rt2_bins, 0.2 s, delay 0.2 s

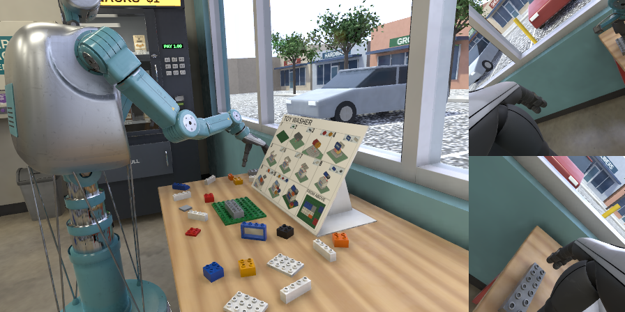R 625 -244 55, 0 -1 -100, 86 -52 0, 96, tips 15 -12 123, 22 106 124, 4 107 125. L 397 104 243, 0 0 -100, -100 0 0, 96, tips 15 12 123, 21 -106 124, 4 -106 125. Base. Camera -250 -1079 385, 65 72 -24, 73 -68 -7

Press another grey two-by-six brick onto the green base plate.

0 129 128 128 128 128 126 0 128 128 128 128 128 128 128 128 128 128 128 128 128 128 128 0 128 128 128 128 128 128 128 128 128 128 128 128
